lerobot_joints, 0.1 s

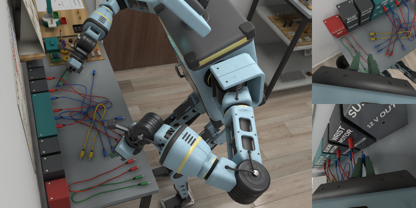R joints 89 61 -86 109 38 -27 86, 575 -226 43, 65 44 -62, 1 -82 -57, 11. L joints 100 75 -68 127 84 -67 10, 470 277 182, 36 -33 -87, -68 -74 0, 23. Torso joints 387. Base. Camera 668 898 1110, -32 -62 -72, -94 33 13
{"right_j1.pos": 89.1, "right_j2.pos": 60.5, "right_j3.pos": -86.5, "right_j4.pos": 109.1, "right_j5.pos": 37.8, "right_j6.pos": -27.2, "right_j7.pos": 85.7, "right_grip.pos": 10, "left_j1.pos": 99.9, "left_j2.pos": 74.7, "left_j3.pos": -68.3, "left_j4.pos": 127.1, "left_j5.pos": 83.6, "left_j6.pos": -67.0, "left_j7.pos": 9.6, "left_grip.pos": 21, "t1.pos": 386.7, "forward.pos": 0.0, "left.pos": 0.0, "turn_left.pos": 0.0}

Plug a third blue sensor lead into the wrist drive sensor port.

{"right_j1.pos": 89.6, "right_j2.pos": 60.2, "right_j3.pos": -86.9, "right_j4.pos": 108.1, "right_j5.pos": 38.8, "right_j6.pos": -26.6, "right_j7.pos": 84.8, "right_grip.pos": 0, "left_j1.pos": 99.9, "left_j2.pos": 74.7, "left_j3.pos": -68.3, "left_j4.pos": 127.0, "left_j5.pos": 83.6, "left_j6.pos": -67.0, "left_j7.pos": 9.6, "left_grip.pos": 21, "t1.pos": 386.8, "forward.pos": 0.1, "left.pos": 0.0, "turn_left.pos": 0.0}
